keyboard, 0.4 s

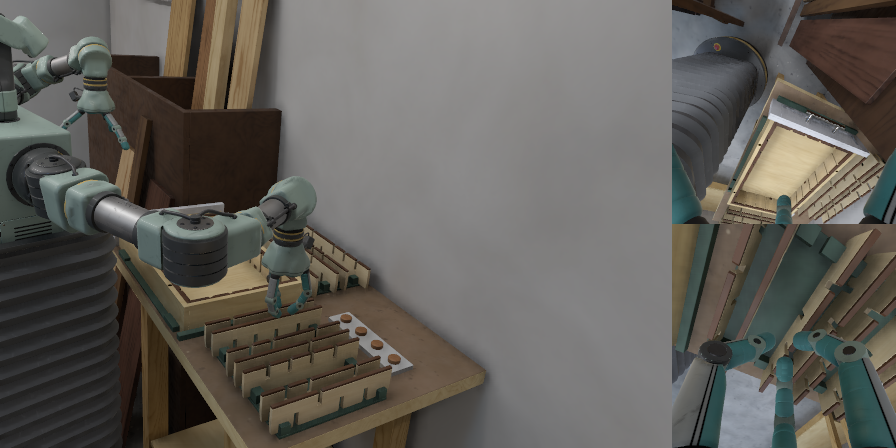R -46 603 1041, 0 100 1, 56 1 -83, 22, tips 0 -19 147, 17 9 146, -16 10 146. L -617 450 1576, 0 100 0, 0 0 100, 142, tips 0 109 127, 95 -55 129, -95 -55 129. Base. Camera 715, 4 37 93, 99 -11 0

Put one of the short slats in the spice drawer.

R> d40 f11 s61 x1
